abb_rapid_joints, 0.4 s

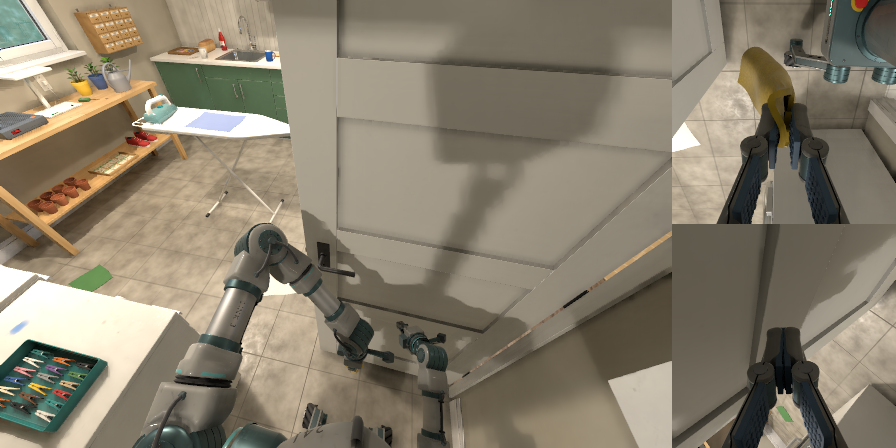R joints -1 -3 -4 106 15 -61 69, 497 -123 759, 64 32 -70, -66 -24 -71, 0. L joints 103 8 -131 119 -98 49 -161, 308 23 833, -3 -1 -100, -100 0 3, 7. Torso joints 386. Base. Head 14 46. Camera 79 19 1691, 67 17 -72, 24 -97 0
T_ROB_R: MoveAbsJ [-1.1,-2.7,-4.4,105.7,15.4,-61.2,68.8], vmax, fine, tool0;
T_ROB_R: g_MoveTo 0.0;
T_ROB_L: MoveAbsJ [102.5,8.4,-131.4,118.7,-98.2,49.1,-161.4], vmax, fine, tool0;
T_ROB_L: g_MoveTo 7.1;
Set_torso [386.4];
Set_base [0.0,0.0,0.0];
Set_head [14.0,46.1];

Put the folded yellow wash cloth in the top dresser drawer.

T_ROB_R: MoveAbsJ [3.5,-4.4,-3.9,102.4,12.6,-56.9,69.3], vmax, fine, tool0;
T_ROB_L: MoveAbsJ [102.5,8.4,-131.4,118.7,-98.2,49.1,-161.2], vmax, fine, tool0;
T_ROB_L: g_MoveTo 5.0;
Set_base [0.2,-0.1,0.0];
Set_head [14.1,46.1];
